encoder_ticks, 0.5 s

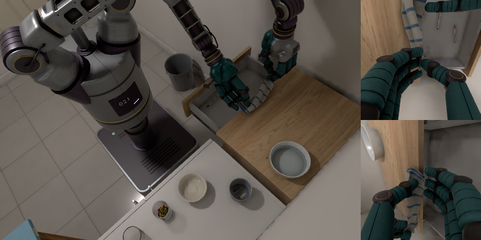R joints -73 87 -8 93 -90 41 -26, 503 422 163, 72 2 -69, -69 0 -72, 14, tips 0 -22 232, 37 22 234, 0 20 235, -37 20 235. L joints 72 44 45 103 113 -50 -171, 523 606 236, 0 0 -100, -100 1 0, 0, tips 0 14 230, 37 -6 233, 0 -14 236, -37 -7 232. Torso joints 180. Camera 924 -135 1220, -46 22 -86, 65 74 -15
1217,3039,1953,3101,1022,2509,1751,14,0,-22,232,37,22,234,0,20,235,-37,20,235,2869,2550,2559,3224,3335,1482,103,0,0,14,230,37,-6,233,0,-14,236,-37,-7,232,180

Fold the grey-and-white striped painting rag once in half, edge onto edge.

1221,3034,1951,3102,1023,2508,1745,0,0,-12,232,37,12,234,0,10,235,-37,10,235,2869,2550,2559,3224,3335,1482,103,0,0,7,227,37,-6,233,0,-6,232,-37,-7,233,180
